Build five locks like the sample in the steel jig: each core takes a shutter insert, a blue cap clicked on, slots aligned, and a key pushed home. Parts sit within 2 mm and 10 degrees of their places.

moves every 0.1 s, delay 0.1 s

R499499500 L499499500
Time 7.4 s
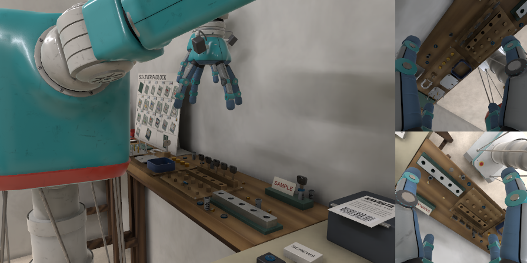C510 R507515418500600500450500586126t500427623i572500623m500572623r428500623e535462351 L504505489499600500550500414126t500573623i573500623m500427623r427500623e455470539

L495499504e495497505
L488499510500498500500e487491512
L477500519500497500500e477493523
L466502529500495500500e468498532
L458504536500494500500
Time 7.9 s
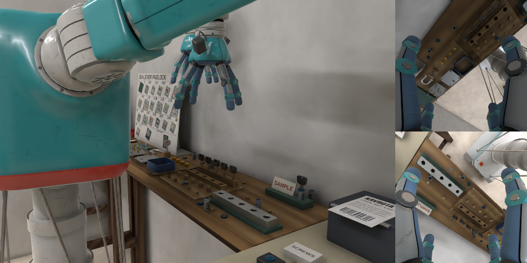C510 R507515418500600500450500586126t500427623i572500623m500572623r428500623e535462351 L495506497499600500554500416126t500573623i573500623m500427623r427500623e446467548

L456503539500494500500
R499498499 L456503539500494500500
L457503538500494500500
L456504538500494501500
L456503538500494501500
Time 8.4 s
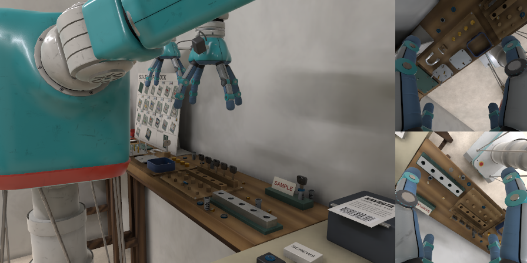C510 R507515418500600500450500586126t500427623i572500623m500572623r428500623e535462351 L472509518500600500563500423126t500573623i573500623m500427623r427500623e418470565

L457503538500494500500
L456503539500494500500
L456503539501494501500
L456503538501494501500
L457504538500494500500
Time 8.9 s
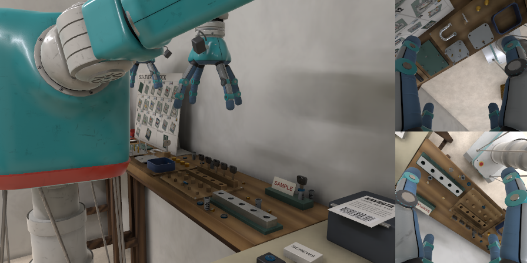C510 R507515418500600500450500586126t500427623i572500623m500572623r428500623e535462351 L449512539500600500571500430126t500573623i573500623m500427623r427500623e383470568

L456504539500494500500
L456503538500494501500
L457503538500494501500
L458503538501494500500
L457503538501494500500e464488469
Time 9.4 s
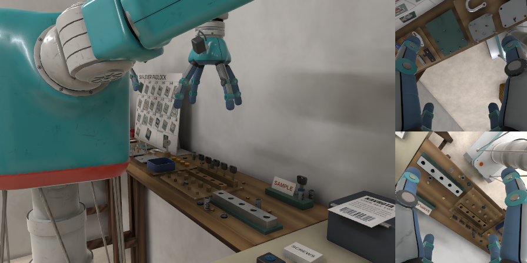C510 R507515418500600500450500586126t500427623i572500623m500572623r428500623e535462351 L426515559500600499579500439126t500573623i573500623m500427623r427500623e353462553

L464502530500495500500
L475501521500497500500
L487500512
L495499505
hold
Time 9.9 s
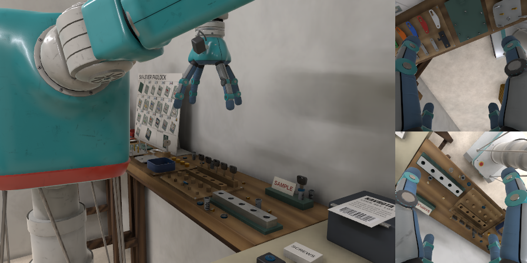C510 R507515418500600500450500586126t500427623i572500623m500572623r428500623e535462351 L414516570500600499582500442126t500573623i573500623m500427623r427500623e346460546

hold
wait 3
L500497499
hold
L500498499500499500500
hold
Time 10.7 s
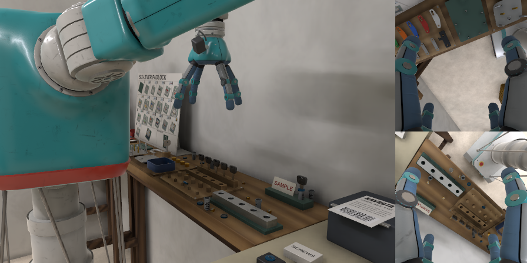C510 R507515418500600500450500586126t500427623i572500623m500572623r428500623e535462351 L414516569500600500582500443126t500573623i573500623m500427623r427500623e346460546

hold
L499498500 B499500498
B496500489
B490500472
L499498499 B484500454
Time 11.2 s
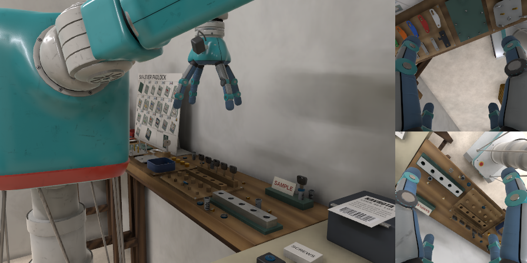C510 R506515416500600500451500587126t500427623i572500623m500572623r428500623e530462347 L416516569499600499581500442126t500573623i573500623m500427623r427500623e347460547

R498498498 L499498498 B480499442
L500499499500501500500 B478498435
R501499499 L502499500 B478497432
B481496436
B486495447
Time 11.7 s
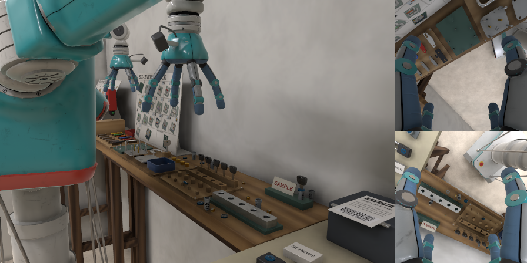C510 R492515397500600500467500594126t500427623i572500623m500572623r428500623e504462325 L430515564499600500569500428126t500573623i573500623m500427623r427500623e360460555

B493494463
L501499500
R501499501 L499499501 B499494489
R499498502 L497499501500499500500 B499493492
B499493492
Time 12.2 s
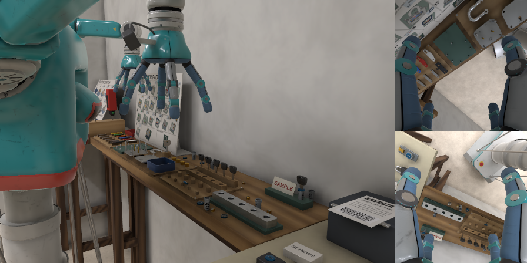C510 R487514390500600500475500597126t500427623i572500623m500572623r428500623e495462319 L438516562499600500564500423126t500573623i573500623m500427623r427500623e366460557

B498493491
B498493488
B498493485
B498492483
B497492481
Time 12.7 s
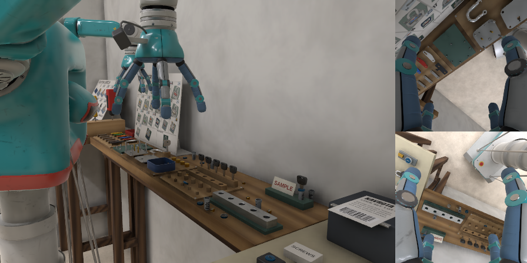C510 R484514388500600500478500597126t500427623i572500623m500572623r428500623e490462316 L440516561499600500562500421126t500573623i573500623m500427623r427500623e367460558

B497491480
R498499499 B496491477
B496491476
B496490473
B496490472
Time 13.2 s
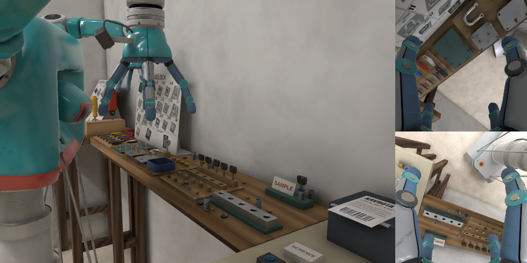C510 R479514384500600500482500598126t500427623i572500623m500572623r428500623e482462312 L443515558499600500558500418126t500573623i573500623m500427623r427500623e371460560

B496489471
B497489470
B497488470
B496488472
B496487472
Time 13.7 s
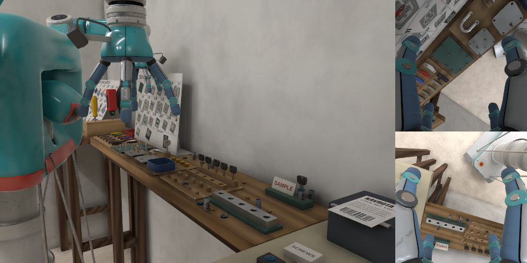C510 R473515379500600500488500599126t500427623i572500623m500572623r428500623e471462307 L448516556499600500553500415126t500573623i573500623m500427623r427500623e376460562

L498498499 B497487470
B497486471
B497486474
B497485474
B497485475
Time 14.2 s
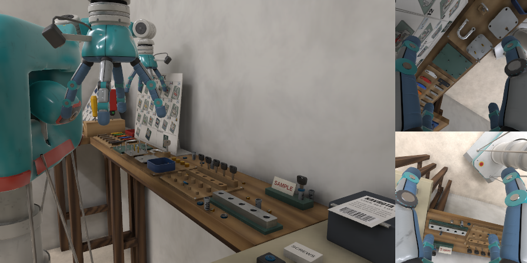C510 R468515375500600500494500600126t500427623i572500623m500572623r428500623e461462303 L454516553499600500548500412126t500573623i573500623m500427623r427500623e382460563

B497484477
B498484478
B499483479
B499483483
B499482487
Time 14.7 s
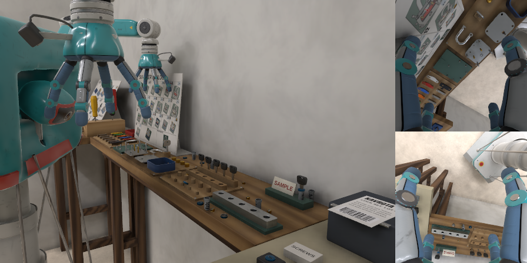C510 R463515372500600500499500600126t500427623i572500623m500572623r428500623e453462301 L458516550499600500543500410126t500573623i572500623m500427623r427500623e387460564

B500482489
R499498500 B501482491
Li503500499
B502481497
Li504500498
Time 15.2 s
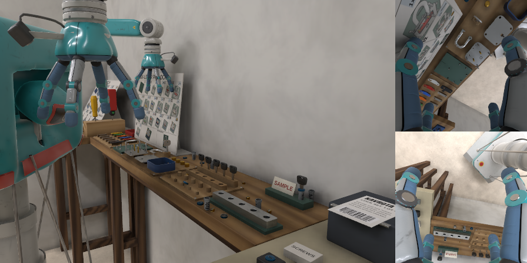C510 R461514371500600500502500600126t500427623i572500623m500572623r428500623e450462300 L460516549499600500541500409126t500573623i571500624m500427623r427500623e389460564

Li504500498 B501481499
B500481498
L499498501i505500498 B500481497
L499498501 B500481495
B500481493
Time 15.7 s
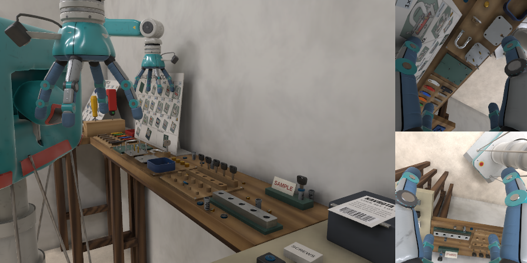C510 R461515371500600500502500600126t500427623i572500623m500572623r428500623e449462300 L460515549499600500541500409126t500573623i572500623m500427623r427500623e389460564

B500481491
Li504500499 B500480490
B499480489
B499480489
B499480487
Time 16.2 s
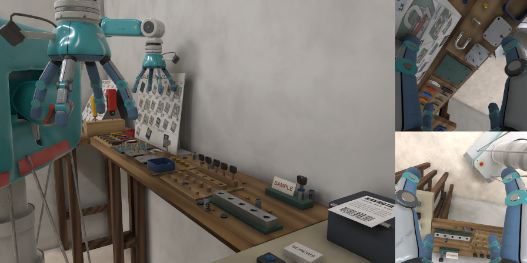C510 R459514370500600500503500600126t500427623i572500623m500572623r428500623e446462299 L460515548499600500539500408126t500573623i574500623m500427623r427500623e391460565

B499480487
B499479486
L499499500i502500498 B498479485
B498479485
Li501500498 B498479482
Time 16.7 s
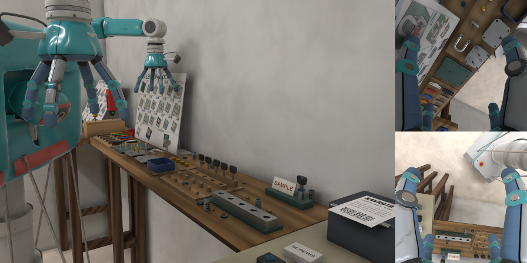C510 R456514369500600500506500600126t500427623i572500623m500572623r428500623e441462298 L462515547499600500537500407126t500573623i573500623m500427623r427500623e393460565

B498478483
Li503500499 B498478483
B498478482
B498477483
Li503500499 B498477483
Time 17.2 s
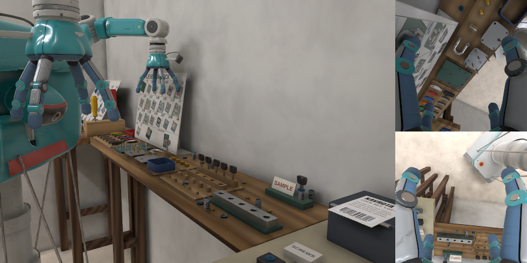C510 R452514367500600500509500600126t500427623i572500623m500572623r428500623e435462297 L465515545499600500534500406126t500573623i573500623m500427623r427500623e396460565

B498477483
B498476483
B498476483
R499499500 B498476484
B498475485
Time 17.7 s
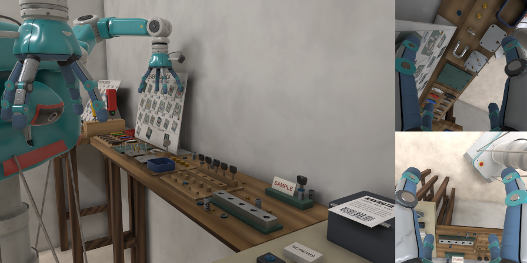C510 R449514365500600500513500599126t500427623i572500623m500572623r428500623e430462296 L467515543499600500531500405126t500573623i573500623m500427623r427500623e399460566

Li502500500 B498475485
B498475486
B499475486
B499474487
B499474492
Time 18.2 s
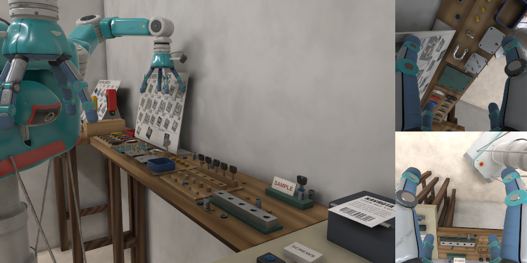C510 R446514364500600500516500599126t500427623i572500623m500572623r428500623e425462295 L470515540499600500528500404126t500573623i573500624m500427623r427500623e402460566

Li502500499 B499474492
hold
B500473494
Li501500499
hold
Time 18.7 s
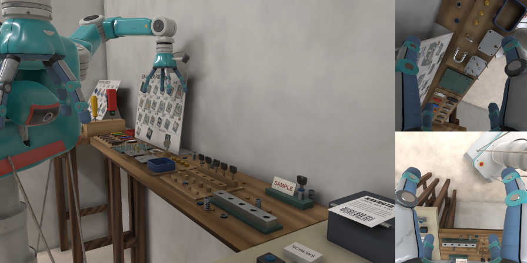C510 R445514363500600500517500599126t500427623i572500623m500572623r428500623e423462295 L471515539499600500526500403126t500573623i573500623m500427623r427500623e404460566

L499499501 B495473500
Li501500499 B482473502
Li499500500 B467475491
Li498500501 B456477483
Li491500504 B448478484
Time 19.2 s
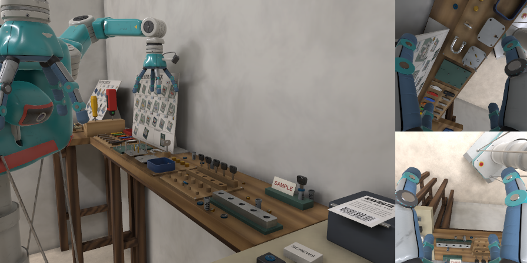C510 R438515366500600500513500599126t500427623i572500623m500572623r428500623e416462298 L457515543501600500528499404126t500573623i586500616m500427623r427500623e385460567

Li480500510 B444479486
Li483500509 B445480486
Li495500503 B452482484
L503499497 B462482483
Li501500499 B477482482
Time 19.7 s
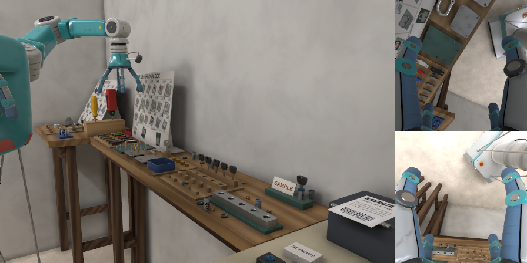C510 R409514371500600500510500599126t500427623i572500623m500572623r428500623e393462302 L423515549500600500533500406126t500573623i572500624m500427623r427500623e355460570

B491482481
B500482486
Li501500500 B504482506
L499499502 B506482528
R498498502 L497498503 B508482545
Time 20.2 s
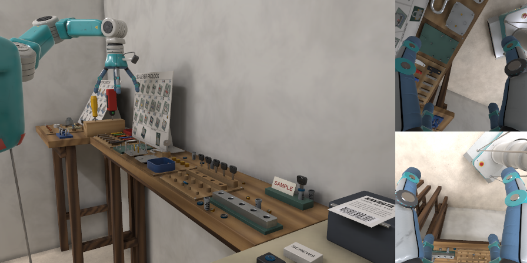C510 R408515370500600500513500599126t500427623i572500623m500572623r428500623e390462301 L427516547499600500531500405126t500573623i573500623m500427623r427500623e357460570

R499498501 B510483558
L500499500 B512484568
R502499501 B514485579
L498498500 B515487587
L498498500 B517489593
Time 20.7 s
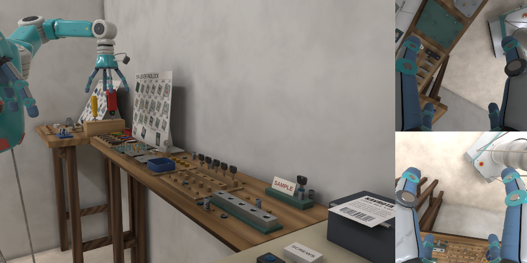C510 R422515380500600500497500600126t500427623i572500623m500572623r428500623e418462310 L411516557499600500546500411126t500573623i573500623m500427623r427500623e337460568

B519491598
B520493604
R500498501500499500500 B521495606
B522497602
B522500599
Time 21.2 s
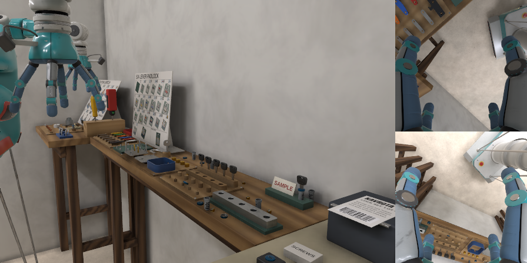C510 R442514402500600500467500595126t500427623i572500623m500572623r428500623e459462334 L380515569499600500569500428126t500573623i573500623m500427623r427500623e306460558

B521501599
B521503594
B520506582
R500499501 B519508574
B517509564
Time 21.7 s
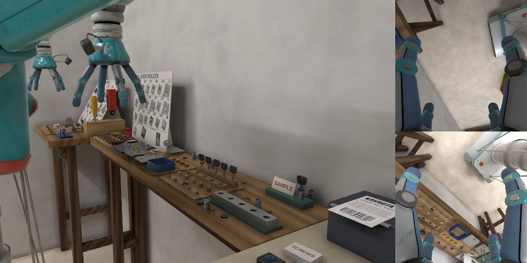C510 R456514433500600500439500579126t500427623i572500623m500572623r428500623e495462375 L344516571499600499589500454126t500573623i573500623m500427623r427500623e277460536

B515511550
R500499499500501500500 L501498500 B512513535
R500499499 B510514527
B508515523
L500499500 B507517517
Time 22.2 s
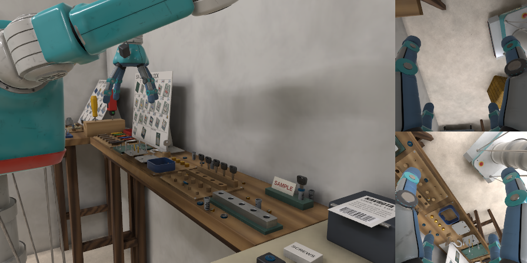C510 R461515453500600500425500566126t500427623i572500623m500572623r428500623e508462400 L324515567500600499596500472126t500573623i573500623m500427623r427500623e267460523

B505517513
B504518506
hold
hold
hold
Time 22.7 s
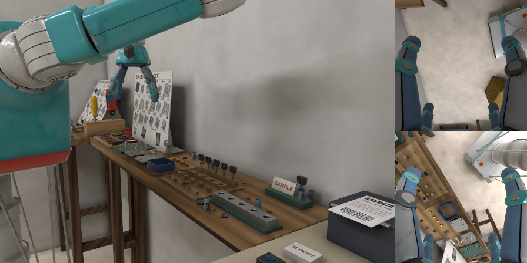C510 R461515456500600500423500564126t500427623i572500623m500572623r428500623e510462403 L322516567500600499597500474126t500573623i573500623m500427623r427500623e266460521

hold
R501500502t500503500i497500500m500497500r503500500 B500500500
R502503505500501500500t500512500i489500500m500489500r511500500
R504507511500504499500i488500500m500488500r512500500 L498498498
R511512520501507499500t500510499i489500499m500489499r511500499 L501499501
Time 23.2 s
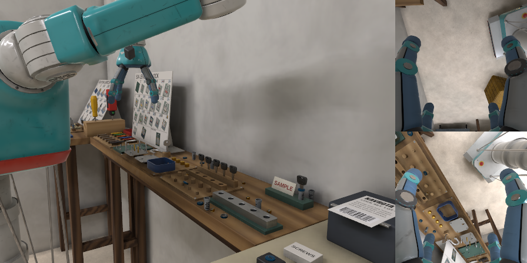C510 R461516457500600500424500565118t500434624i566500624m500566624r434500624e510464405 L320515565500600500597500475126t500573623i573500623m500427623r427500623e265460520

R517519530501511499500t500507499i490500499m500490499r510500499
R519523535501513498500t500506500i489500500m500489500r511500500 L501498500
R519525538501514498500t500505500i488500500m500488500r512500500
R521526541502514498500t500505500i488500500m500488500r512500500
R521526541502514498500t500507500i488500500m500488500r512500500e497514527
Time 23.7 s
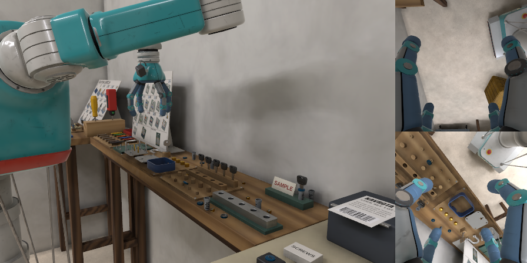C510 R471528476502600501440501580090t500445623i549500623m500549623r451500623e511472418 L322516567500600499597500475126t500573623i573500623m500427623r427500623e266460521

R521525540502514498500t500508500i488500500m500488500r512500500
R520524540502514498500t500509500i488500500m500488500r512500500
R520525540502514498500t500509500i488500500m500488500r512500500 L498499499
R520526542503514499500t500510500i488500500m500488500r512500500 L498499499
R520526542503514499500t500512500i488500500m500488500r512500500
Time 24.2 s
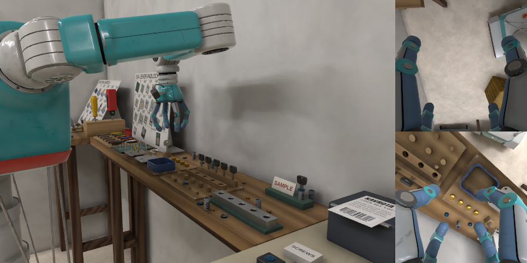C510 R483542498505600502463500593062t500458623i533500623m500533623r467500623e507481433 L322516567500600499597500474126t500573623i573500623m500427623r427500623e266460521

R520525540503513498500t500512500i488500500m500488500r512500500
R520524540503513498500t500512500i495500500m500495500r505500500e484516530
R520523539503514498500t500512500i494500500m500494500r506500500
R518521537502513499500t500512500i496500500m500496500r504500500
R513516526502509499500t500502499i493500498m500493498r507500498
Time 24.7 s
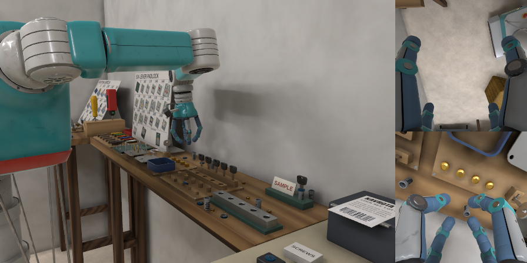C510 R495557522508600504490497599029t500477623i520500623m500520624r480500624e498491449 L322516567500600499597500474126t500573623i573500623m500427623r427500623e266460521

R507508515502505499500t500509496i481500492m500481492r519500492
R503501506t500503499i496500498m500496498r504500498
Rt500511497i489500495m500489495r511500495
Rt500498502i509500504m500509504r491500504
Rt500499500i501500501m500501501r499500501
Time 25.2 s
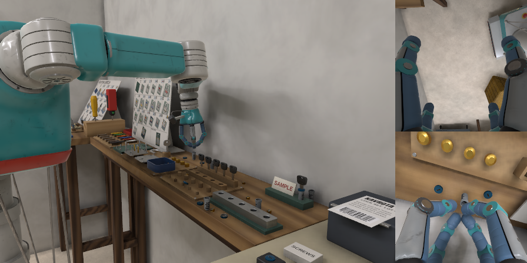C510 R497560526509599505494495600010t500486621i509500619m500509619r491500619e495494452 L322516567500600499597500474126t500573623i573500623m500427623r427500623e266460521

R500498499t500496503i509500504m500509504r491500504
hold
R500497499
hold
R499496500
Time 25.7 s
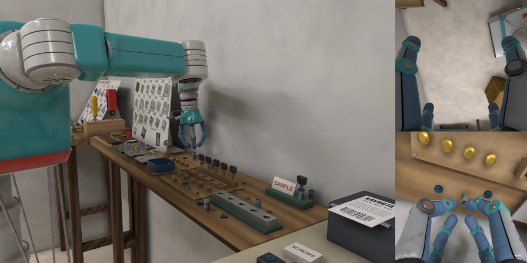C510 R497560526509599506494495600022t500482624i517500623m500517623r483500623e495494452 L322516567500600499597500474126t500573623i573500623m500427623r427500623e266460521

R499497500
hold
hold
R499504500
R499510502
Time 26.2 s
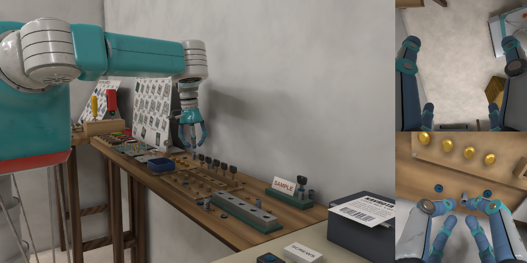C510 R497559526509599506494495600022t500482624i517500623m500518623r483500623e495494452 L322516567500600499597500474126t500573623i573500623m500427623r427500623e266460521

R499516503
R499517503
R500513502
R500506500
R500501499
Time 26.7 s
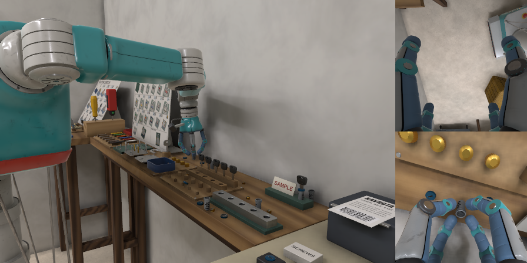C510 R497568527509599505494495600022t500482624i518500623m500518623r482500623e493499454 L322516567500600499597500474126t500573623i573500623m500427623r427500623e266460521

hold
R500498500
Rt500505500i496500500m500496500r504500500
Rt500506500i495500500m500495500r505500500
Rt500506500i495500500m500495500r505500500
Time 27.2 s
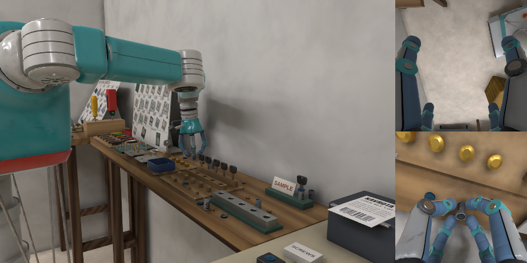C510 R497568527509599506494495600019t500484624i516500623m500517623r484500623e493499454 L322516567500600499597500474126t500573623i573500623m500427623r427500623e266460521

Rt500506500i494500500m500494500r506500500
Rt500506500i495500500m500494500r505500500
Rt500506500i494500500m500494500r506500500
Rt500503498i496500498m500496498r504500498
Rt500506496i491500495m500490494r509500495
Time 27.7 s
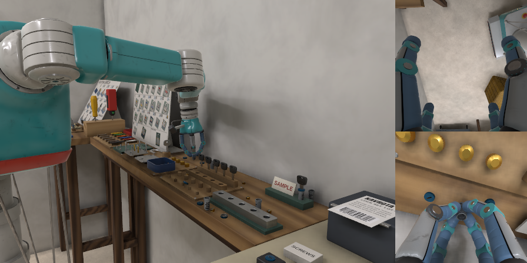C510 R497568527509599506494495600009t500490625i511500625m500512625r489500625e493499454 L322516567500600499597500474126t500573623i573500623m500427623r427500623e266460521

Rt500508494i489500493m500487492r511500493
Rm500488493
Rr509500495
hold
hold
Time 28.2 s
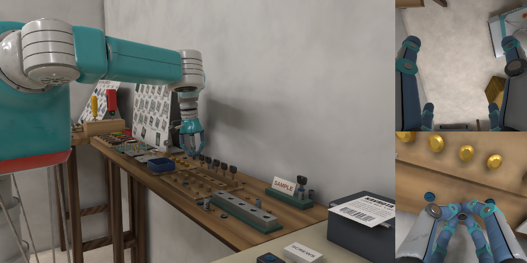C510 R497568527509599506494495600007t500491623i511500623m500511624r490500623e493499454 L322516567500600499597500474126t500573623i573500623m500427623r427500623e266460521

R499495499
R499491499
R499481499500499500500
R498474496499499501500e505484495
R491474481499498501500e515480484
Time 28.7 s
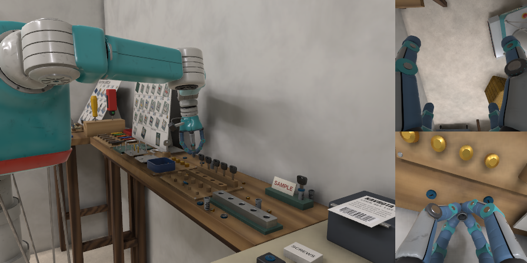C510 R497563527509599506494495600007t500491623i511500623m500511624r490500623e494495453 L322516567500600499597500474126t500573623i573500623m500427623r427500623e266460521

R484480465499497501500e524481470
R480489454500496502500e527487463
R479496451499496502500e523491464
R483499449499496502500e521492461
R490500447499496502500
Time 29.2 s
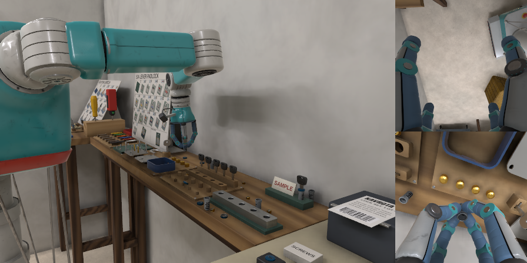C510 R487557504506600505487496599007t500491623i511500623m500512624r490500623e507488435 L322516567500600499597500474126t500573623i573500623m500427623r427500623e266460521

R502501446499496502500
R512500448499496502500
R519500449499496502500
R522500451499496502500
R523500451499497502500
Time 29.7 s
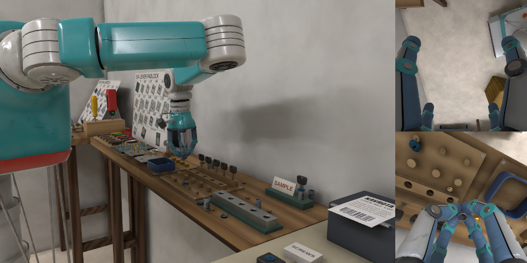C510 R492558479503600505480496598007t500491623i511500623m500512624r490500623e514485409 L322516567500600499597500474126t500573623i573500623m500427623r427500623e266460521

R524500450499497502500
R523500451499496501500
R523500451499496501500e493488452
R523500451499496502500t500506497i489501494m501488494e489486454
R524501451499496502500i489501494m501488494
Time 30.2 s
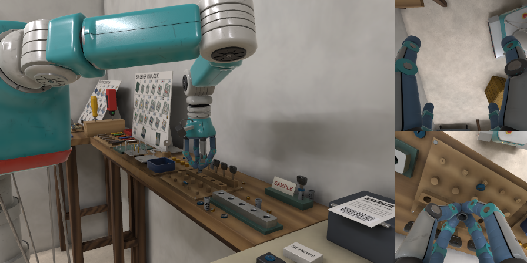C510 R505559453500600504474497596007t500491623i511500623m500512624r490500623e512480381 L322516567500600499597500474126t500573623i573500623m500427623r427500623e266459521

R522501453499496501500i489501494m501488494r508501496
R520500459499497501500i489501494m501488493r509501495
R513502471499498501500i489501494m501488493r509501495
R507502484i489501494m501488493r509501495
Rm501488494r509501496
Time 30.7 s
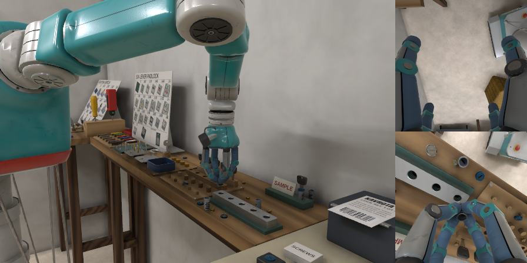C510 R515560432498600502468497595007t500491623i511500623m500511623r490500623e506476367 L322516567500600499597500474126t500573623i573500623m500427623r427500623e266460521

R501499499i489501494m501488494r509501496
Ri489501494m501488494r509501496
Ri490501494m501488494r509501495
Ri490501495m501488494r509501495
Ri490501495m501488494r509501495
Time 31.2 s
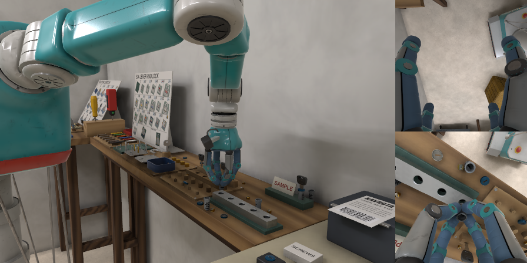C510 R515561432498600502469497595007t500491623i510500623m500512623r490500623e506476367 L322516567500600499597500474126t500573623i573500623m500427623r427500623e266460521

R499499500i490501495m501488494r509501496
R498501501500500499500i489501495m501488494r509501496
R498503501i489501494m501488493r509501495
R499504500500500499500i489501494m501488494r509501495
R500503500i490501494m501488494r509501495
